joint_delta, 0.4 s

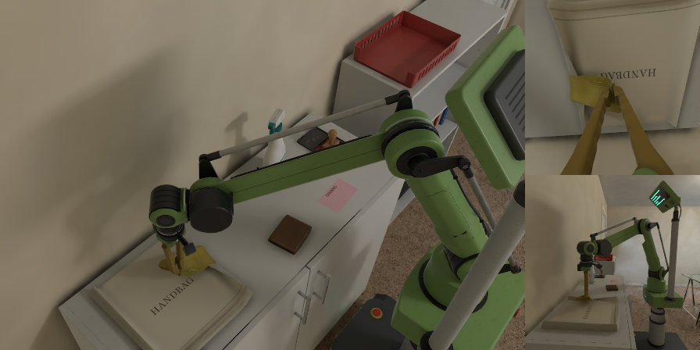R joints -46 33 111 -1 89 39, 607 581 82, 0 -1 -100, -12 99 -1, 2. Torso joints 168. Camera -21 1006 1258, 43 -52 -74, -75 -66 4

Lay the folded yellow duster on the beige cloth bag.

R488533517565443508498
